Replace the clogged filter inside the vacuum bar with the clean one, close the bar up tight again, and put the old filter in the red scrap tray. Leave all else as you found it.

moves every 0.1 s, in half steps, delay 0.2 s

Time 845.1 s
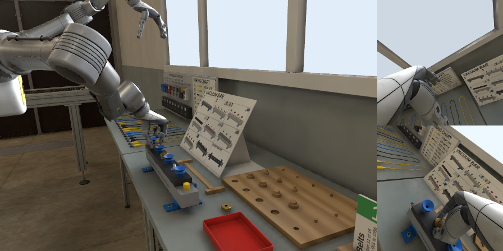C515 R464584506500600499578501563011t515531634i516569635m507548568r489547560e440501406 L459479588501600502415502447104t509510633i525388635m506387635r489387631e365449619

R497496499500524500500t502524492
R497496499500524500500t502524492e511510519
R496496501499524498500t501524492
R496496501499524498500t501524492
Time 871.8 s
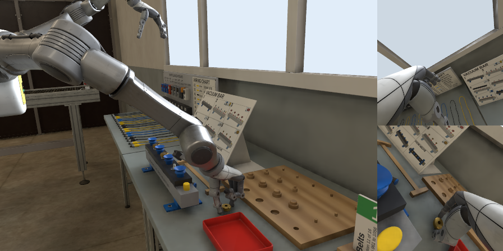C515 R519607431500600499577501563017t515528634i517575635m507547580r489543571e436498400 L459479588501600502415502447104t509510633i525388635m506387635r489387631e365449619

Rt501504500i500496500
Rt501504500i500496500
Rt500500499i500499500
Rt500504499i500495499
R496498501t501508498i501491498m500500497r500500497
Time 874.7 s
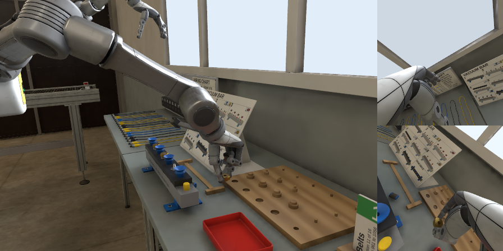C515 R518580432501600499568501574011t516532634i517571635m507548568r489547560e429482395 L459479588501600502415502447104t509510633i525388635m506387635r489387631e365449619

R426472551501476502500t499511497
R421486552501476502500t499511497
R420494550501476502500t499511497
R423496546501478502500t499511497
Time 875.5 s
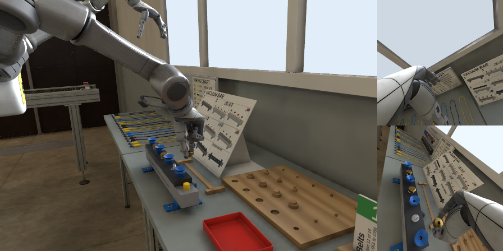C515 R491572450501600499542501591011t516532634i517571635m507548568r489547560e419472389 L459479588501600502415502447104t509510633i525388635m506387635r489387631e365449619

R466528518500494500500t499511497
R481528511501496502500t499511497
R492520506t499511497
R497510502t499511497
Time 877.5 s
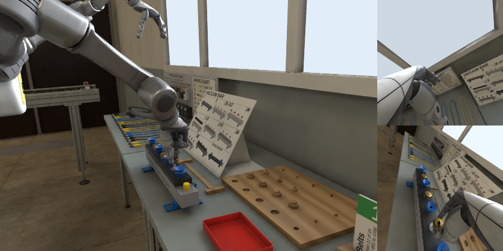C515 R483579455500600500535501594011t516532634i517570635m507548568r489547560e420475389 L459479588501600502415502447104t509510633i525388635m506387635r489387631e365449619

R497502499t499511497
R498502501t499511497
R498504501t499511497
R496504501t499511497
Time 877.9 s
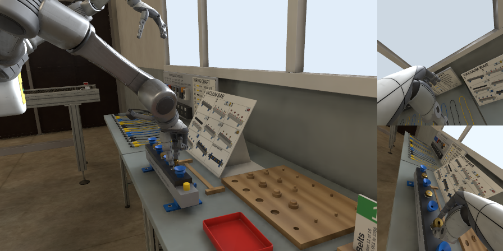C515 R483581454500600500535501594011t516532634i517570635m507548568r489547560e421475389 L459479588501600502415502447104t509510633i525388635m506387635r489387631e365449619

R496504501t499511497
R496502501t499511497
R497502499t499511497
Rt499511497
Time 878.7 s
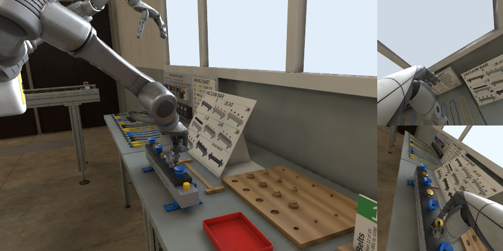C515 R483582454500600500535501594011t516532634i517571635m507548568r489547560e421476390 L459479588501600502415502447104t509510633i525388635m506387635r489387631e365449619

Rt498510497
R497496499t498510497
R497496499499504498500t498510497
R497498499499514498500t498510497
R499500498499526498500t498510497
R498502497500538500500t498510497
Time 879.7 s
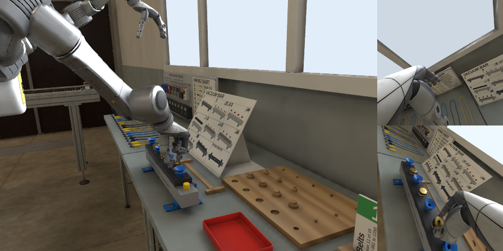C515 R483583454497600499564503576009t516536633i516574636m507548568r489547560e418475387 L459479588501600502415502447104t509510633i525388635m506387635r489387631e365449619

R498496508503578493500t497504499
R499498506504580495500t497506498i502485496
R498500501501576497500t498509497
R498502501499574498500t498510497
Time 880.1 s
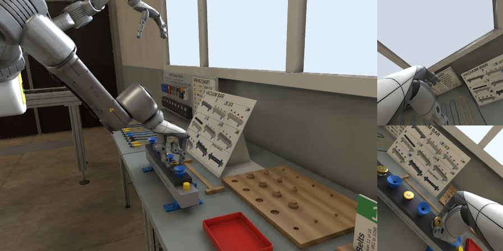C515 R483583454499600499594501535011t516532634i517571635m507548568r489547560e418479386 L459479587501600502415502447104t509510633i525388635m506387635r489387631e365449619

R498500501500572500500t497510497i501488497
R497502499500568500500t498511497i501489497
R497500499497562499500t498511497i501490497
R496500501497554499500t498511497
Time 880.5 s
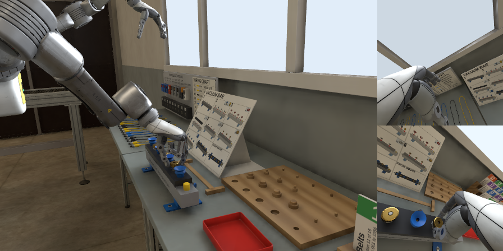C515 R483583455499600501599501485011t515532634i517570635m507548568r489547560e422487388 L459479588501600502415502447104t509510633i525388635m506387635r489387631e365449619

R497500502497546499500t498511497
R499500503498534501500t498512497
R499500503498522501500t498511497
Rt498511497
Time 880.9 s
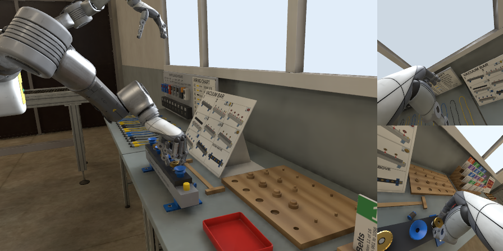C515 R483583455499600501588501453011t515531634i517570635m507548568r489547560e426495391 L459479588501600502415502447104t509510633i525388635m506387635r489387631e365449619

R498500501499504498500t498511497
Rt498511497
Rt498512497
R498498501t498512497
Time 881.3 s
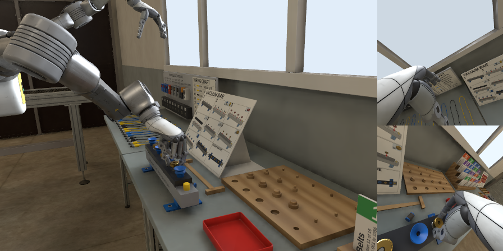C515 R483583455500600500586500449012t515531634i517569635m507548568r489547560e427497392 L459479588501600502415502447104t509510633i525388635m506387635r489387631e365449619

Rt498512497
Rt498512497
Rt498511497
Rt499507499i501494499
Rt500502500i500499500
Rt500499500i500501500
hold
Rt500499500i500501500
Ri500501500
Rt499497500i500504500
Ri500503500
Rt500497500m500500501r500499501
Ri500501500m500499506r500498505
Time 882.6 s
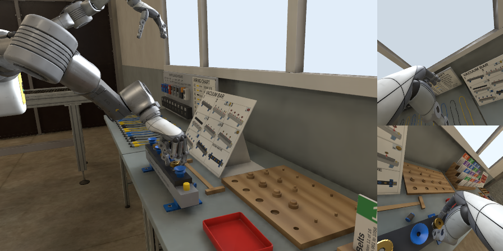C515 R484583455500600500586500449018t515527634i517574635m507548568r489547560e427497392 L459479588501600502415502447104t509510633i525388635m506387635r489387631e365449619

R497498499500496500500t500499500i500502500m500498508r500497507
R496498501500482500500m500498508r500497507
R497500502500466500500t500499500m500500506r500499506
R497500499500450500500m500501504
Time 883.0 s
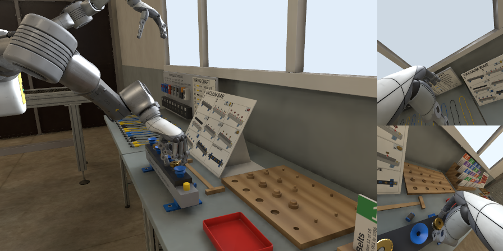C515 R483583455499600500588501453020t514525634i517576635m507546576r489544567e427496391 L459479588501600502415502447104t509510633i525388635m506387635r489387631e365449619

R497498499500434500500
R497496499500420500500r500500501
R497496499502412499500i499500500m500500501
R497496499503406501500
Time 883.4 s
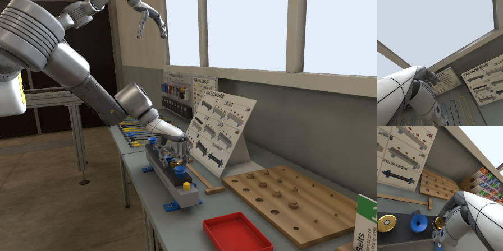C515 R483584455499600498600501495021t514525634i517576635m507547579r489544571e421487387 L459479588501600502415502447104t509510633i525388635m506387635r489387631e365449619

R497496499503408501500
R497494499503422501500
R497496499503434501500
R498496501503444501500
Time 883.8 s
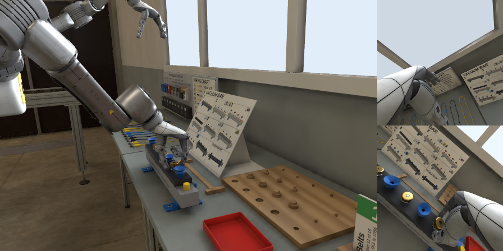C515 R483584455499600498584501554021t514525634i516577635m507547580r489543571e417479386 L459479588501600502415502447104t509510633i525388635m506387635r489387631e365449619

R500496500502456499500
R499496498502466499500
R499496498499470498500
R497498499499472498500
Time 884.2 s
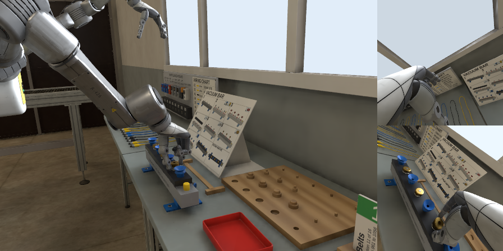C515 R484584455500600500562500579021t514525634i516577635m507547580r489543571e419477388 L459479588501600502415502447104t509510633i525388635m506387635r489387631e365449619

R493498500498472501500e519494516
R491498501498468501500
R493494505498468501500
R493496505498478501500
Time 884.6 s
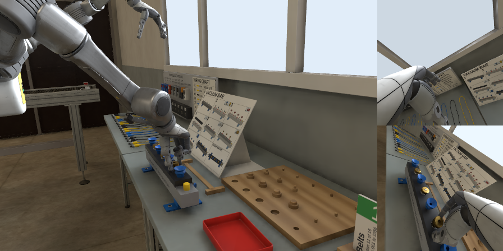C515 R484583454501600500544500590021t514525634i516577635m507547580r489543571e421475390 L459479588501600502415502447104t509510633i525388635m506387635r489387631e365449619

hold
hold
hold
hold
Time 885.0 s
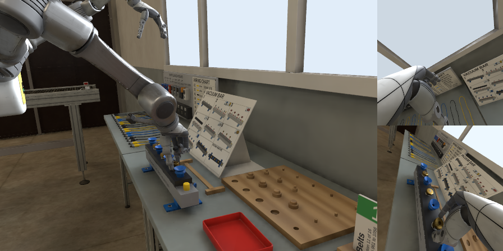C515 R483583455500600499535501594021t514525634i516577635m507547580r489543571e422475391 L459479588501600502415502447104t509510633i525388635m506387635r489387631e365449619

hold
hold
R497498502
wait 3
Rt501504500i500498500
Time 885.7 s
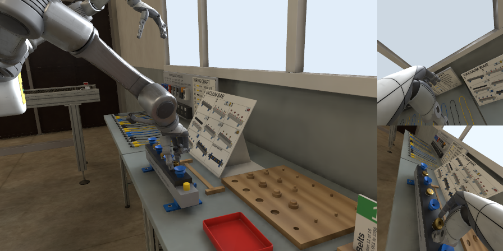C515 R483583455500600499535501594021t514525634i516577635m507547580r489543571e422475391 L459479588501600502415502447104t509510633i525388635m506387635r489387631e365449619

Rt501506500i500496500
hold
Rt501505500i500496500
Rt500499500i500496500
Ri500496500
Ri500496500
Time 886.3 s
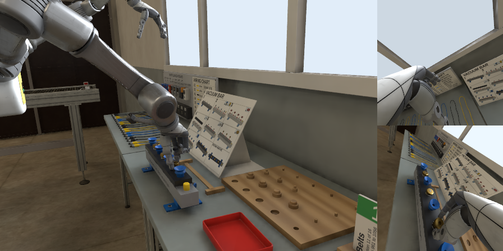C515 R483583455500600499535501594014t515530635i516572635m507547580r489543571e422475391 L459479588501600502415502447104t509510633i525388635m506387635r489387631e365449619

Rt500505499i500498499
Rt501510498i501494498m500500498r500500498
R497498499t501514497i502490497m500500496r500500497
R497498499500508500500t501512497r500500497
R499498498500520500500t501511497m500500497r500500497
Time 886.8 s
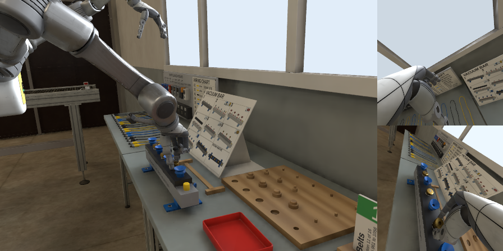C515 R483583455500600499535501594012t515531634i517570635m507547578r489543569e422475391 L459479588501600502415502447104t509510633i525388635m506387635r489387631e365449619

R499498498500530500500t500510497m500500497r500500497
R499496498499530498500t501510498m500500497r500500497
R498496501501528497500t501509498m500500497r500500497
R498496501502528499500t501510497m500500497r500501497
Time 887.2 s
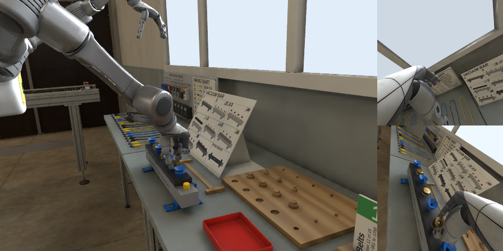C515 R483583455500600498551502586011t515532634i517570635m507547574r489544565e420475390 L459479588501600502415502447104t509510633i525388635m506387635r489387631e365449619

R496498501502528499500t501511497m500500497r500501497
R496498501502532499500
R494498502502544499500t501511497m500500497r500501498
R496498501502554499500
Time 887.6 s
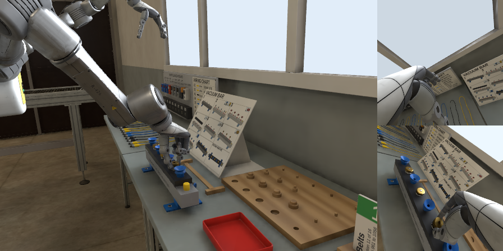C515 R483583455500600498567501574011t515531634i517570635m507547571r489545562e418476387 L459479588501600502415502447104t509510633i525388635m506387635r489387631e365449619

R497498502502562499500
R497496502502576499500t501510498m500501499r499502499
R497496502500588500500
R497498502500594500500
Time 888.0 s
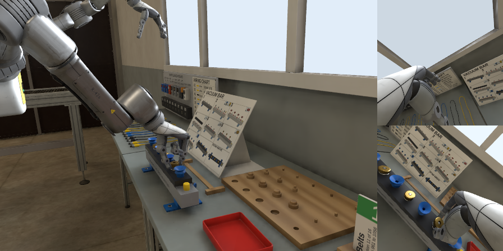C515 R483583455499600500592501538011t515531634i517570635m507547568r489546560e418479386 L459479588501600502415502447104t509510633i525388635m506387635r489387631e365449619

R497498502497590499500
R497498502497582499500
R497498502498570501500
R497496502498556501500
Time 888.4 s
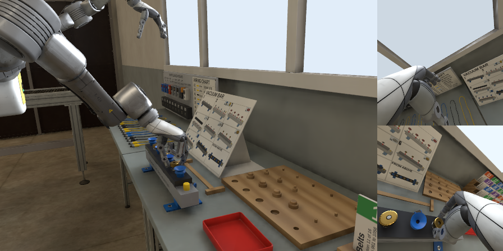C515 R483583455500600501597501477012t515531634i517569635m507548568r488547560e424489389 L459479588501600502415502447104t509510633i525388635m506387635r489387631e365449619

R497496502497538499500
R497496502497520499500
hold
hold
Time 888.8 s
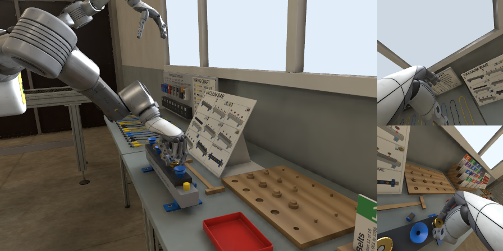C515 R483583455500600501586500449012t515531634i517569635m507548568r488547560e428495392 L459479588501600502415502447104t509510633i525388635m506387635r489387631e365449619

Rt501508498i500494498
Rt500502500i500499500
Rt500499500i500501500
hold
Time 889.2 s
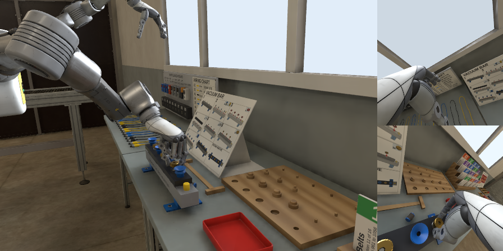C515 R483583455500600500586500449012t515530634i517570635m507548568r488547560e428495393 L459479588501600502415502447104t509510633i525388635m506387635r489387631e365449619

R497498499t500499500
Rt500499500i500501500
Rt499496500i500504500
Rt499496500
Rt499496500m500499503r500499503
Rm500499506r501497506
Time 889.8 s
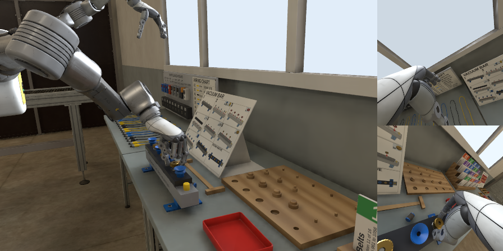C515 R483583455500600500586500449019t514526635i517574635m507548568r488547560e428495393 L459479588501600502415502447104t509510633i525388635m506387635r489387631e365449619

R498498501500496500500i500501500m500500506r501497507
R498498501500484500500m499500507r501498507
R497498499500466500500m499500506r500499505
R496496501500448500500i499501500m500500505
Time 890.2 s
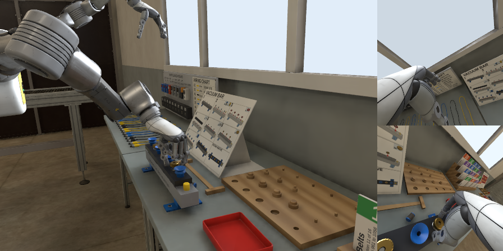C515 R484583455499600500588500453021t514524635i517576635m507547575r489544567e427494392 L459479588501600502415502447104t509510633i525388635m506387635r489387631e365449619

R496496501500434500500t500501499r500500502
R496498501500422500500
R497498499502412499500r500500501
R497498499503406501500
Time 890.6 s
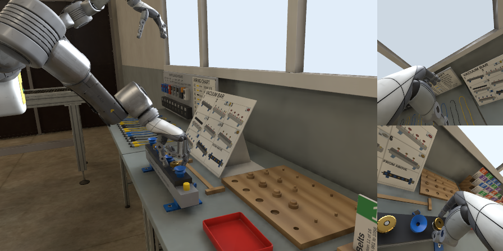C515 R483583455499600498600501495021t514525634i516577635m507547579r489543571e422486388 L459479588501600502415502447104t509510633i525388635m506387635r489387631e365449619

R496496501503406501500
R496496501503420501500
R497496499503434501500
R500498500503444501500
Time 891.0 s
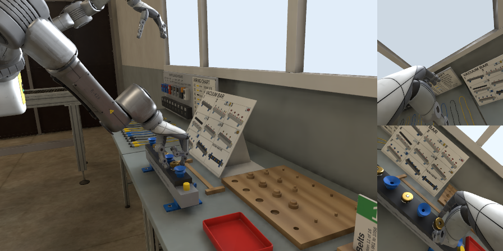C515 R483583455500600498584501555021t514525634i516577635m507547579r489543571e418479386 L459479588501600502415502447104t509510633i525388635m506387635r489387631e365449619

R500496500502456499500
R498496501502466499500
R498498497499472498500
R496498498497474499500
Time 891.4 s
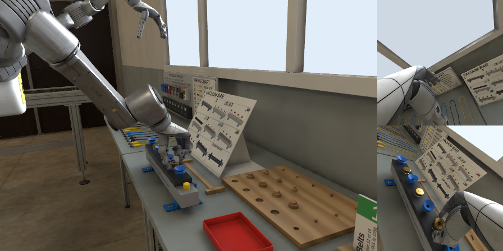C515 R484583455500600500562500579021t514525634i516577635m507547579r489543571e419476388 L459479588501600502415502447104t509510633i525388635m506387635r489387631e365449619

R494500499498472501500
R492498503498468501500
R492496506498466501500e521504517
R493496505498476501500
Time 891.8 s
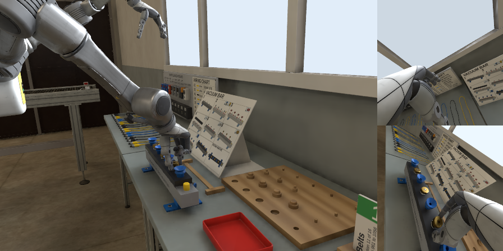C515 R484584454501600500545500589021t514525634i516577635m507547579r489543571e421475390 L459479588501600502415502447104t509510633i525388635m506387635r489387631e365449619

hold
hold
hold
Rt500501500i500498500
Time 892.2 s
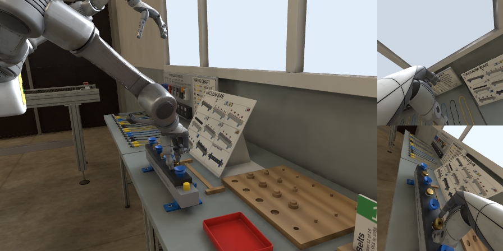C515 R483583455501600499535500594021t514525634i516577635m507547579r489543571e422475391 L459479588501600502415502447104t509510633i525388635m506387635r489387631e365449619

Rt500503500i500496500
hold
Rt500503500i500496500
Rt500503500i500496500
Ri500496500
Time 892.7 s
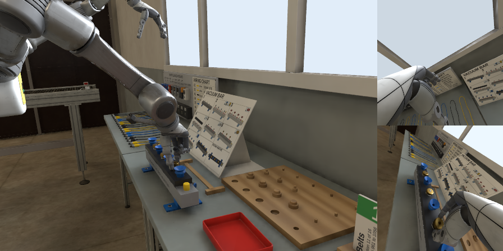C515 R483583455500600499535501594016t515528634i516573635m507547579r489543571e423475391 L459479588501600502415502447104t509510633i525388635m506387635r489387631e365449619

Rt500503500i500496500
Rt499500500i501499500
Rt500504499i501495498m500500499r500500499
Rt500508498i501491497m500500496r500500497
R497498499500506500500t500510498i501489497
R497498499500520500500t500510498m500500497r500500497
R499498498500530500500t501510498m500500497r500500497
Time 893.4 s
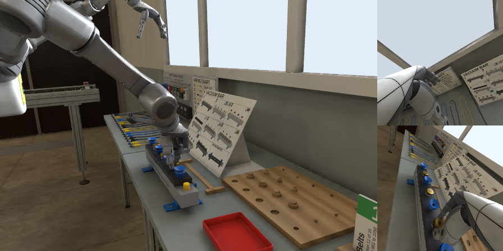C515 R483584455500600499536501593012t515530634i516570635m507547576r489543569e422475391 L459479588501600502415502447104t509510633i525388635m506387635r489387631e365449619

R497496499499530498500t500509498m500500497r500500497
R497496499501528497500t500509498m500500497r500500497
R498498501502526499500t500509498m500500497r500501497
R496498501502526499500t500509498m500500497r500501497
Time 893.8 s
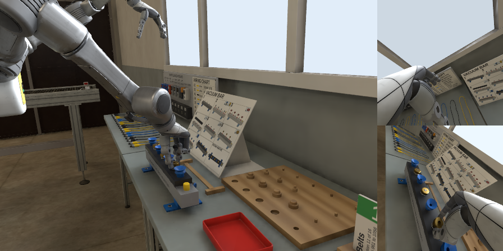C515 R483583455500600498554502584012t515531634i516569635m507548573r489543565e420474389 L459479588501600502415502447104t509510633i525388635m506387635r489387631e365449619

R494498502502528499500t500510498m500500497r500501497
R494498502502538499500t500510497m500500497
R496498501502550499500t500510497m499501498r500501498
R496498501502560499500t500510497
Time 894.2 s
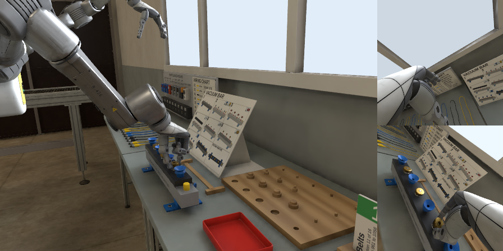C515 R483583455500600498571501571012t515531634i516569635m508548569r489545562e418477387 L460479588501600502415502447104t509510633i525388635m506387635r489387631e365449619

R497498502502574499500t500509498r500502499
R497498502502588499500t500509498
R497496502500594500500t500509498
R497496502498592501500t500510498
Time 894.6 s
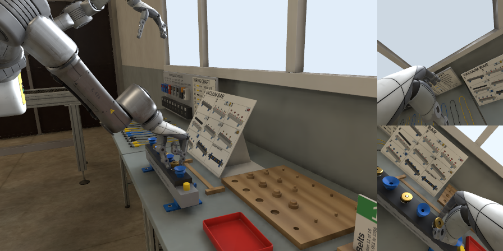C515 R483583455500600500596500527012t515530634i516569635m507548568r489547560e419480387 L459479588501600502415502447104t509510633i525388635m506387635r489387631e365449619

R497498502497584499500t500510498
R495498503497574499500t501511497i502490497
R497496502497560499500t501511497
R497496502498544501500t501511497
